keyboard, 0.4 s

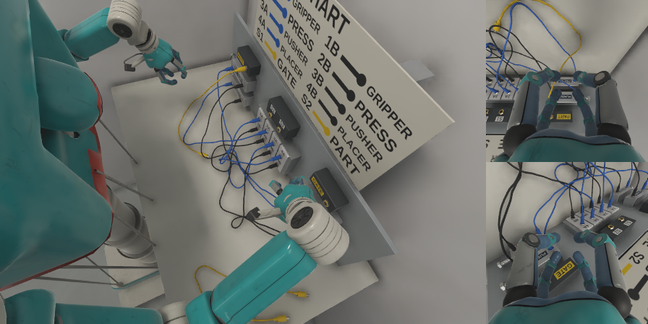R 149 535 209, 3 79 61, 56 -52 65, 33, tips 0 -23 123, 23 0 123, 0 23 123, -23 0 123. L -158 564 598, 39 90 17, -87 31 39, 30, tips 0 22 123, 22 0 123, 0 -22 123, -22 0 123. Base. Camera 764, 8 88 47, 100 -9 0

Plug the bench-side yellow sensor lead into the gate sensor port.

R> d31 f19 s83 e10 l10 x1 L> x1
